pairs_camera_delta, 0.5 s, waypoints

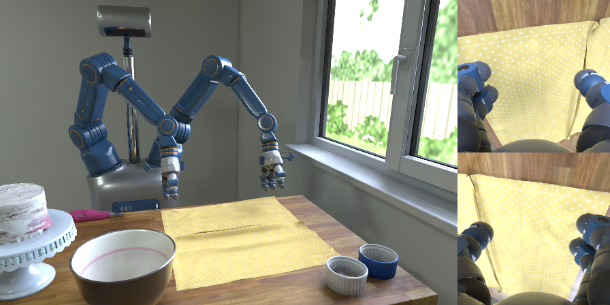R -187 132 1068, 10 99 -14, -25 16 96, 82, tips 0 -53 116, 16 51 118, -15 52 118. L 164 111 1164, 9 99 -14, 25 -16 -95, 82, tips 0 53 116, 15 -52 118, -15 -52 118. Camera 469, 1 -97 -23

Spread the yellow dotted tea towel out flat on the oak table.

R: position x=-20 y=+14 z=+93 rotation rx=-15.5 ry=+0.8 rz=-4.2 grip=+1 thumb thumb_x=+0 thumb_y=+0 thumb_z=+0 index index_x=+0 index_y=-1 index_z=+0 middle middle_x=+0 middle_y=+0 middle_z=+0 | L: position x=-26 y=+15 z=+92 rotation rx=-15.4 ry=+0.9 rz=-3.9 grip=-1 thumb thumb_x=+0 thumb_y=+0 thumb_z=+0 index index_x=+0 index_y=+0 index_z=+0 middle middle_x=+0 middle_y=+0 middle_z=+0
